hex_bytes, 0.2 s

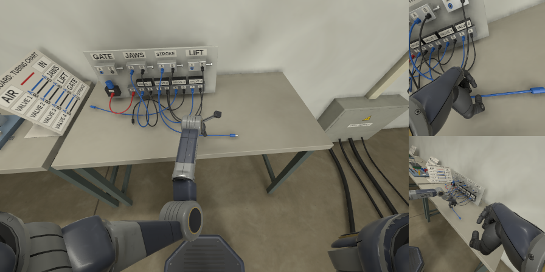R 472 241 272, -45 90 1, -51 -26 82, 10, tips 17 29 106, 18 64 108, 6 44 74, -10 40 66, -21 39 59. L -4 619 514, 29 95 9, 29 0 -96, 10, tips 18 -29 106, 18 -64 108, 6 -44 74, -10 -40 66, -21 -39 59. Base. Head 0 52. Camera 1512, 0 79 61, 100 0 0

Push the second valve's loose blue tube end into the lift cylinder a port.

8217EA7F67FC7FA7FDE6E8008008008008008008008008008008008008008008007F88197E9807804802E688008008008008008008008008008008008008008008008F27BA7A4800800
